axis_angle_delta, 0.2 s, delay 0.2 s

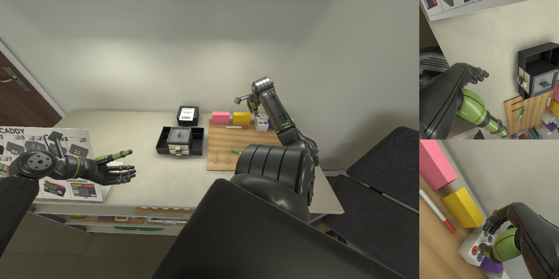R 207 -751 134, -29 -19 -94, 67 -74 -6, 24, tips 15 27 124, 23 66 125, 7 67 125, -10 41 66, -21 39 59. L 464 -177 178, -46 -85 -24, -28 -12 95, 96, tips 15 12 123, 21 -106 124, 4 -106 125, -13 -107 122, -28 -104 102. Base. Head -58 47. Camera 64 -71 620, 36 -58 -73, -85 -53 0

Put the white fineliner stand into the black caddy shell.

right position: -4.3 -5.6 -1.5; rotation: 0.12 -0.55 -0.83 14.6; gripper: 2.4; thumb: 0.0 0.0 0.0; middle: 0.0 0.0 0.0; ring: 0.0 0.0 0.0; little: 0.0 0.0 0.0
left position: 0.0 0.0 0.0; rotation: 0.55 -0.83 -0.08 0.1; thumb: 0.0 0.0 0.0; index: 0.0 0.0 0.0; middle: 0.0 0.0 0.0
base: 0.0 0.0 0.0
